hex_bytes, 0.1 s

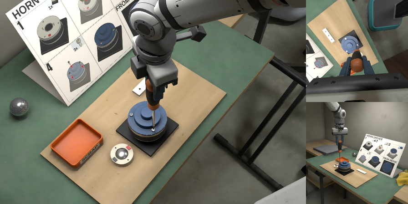R 7 757 515, 0 100 0, 43 0 -90, 29. Camera 1014, 1 84 54, 100 -1 0

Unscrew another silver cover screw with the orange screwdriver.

8078007F6800801AC8FF2
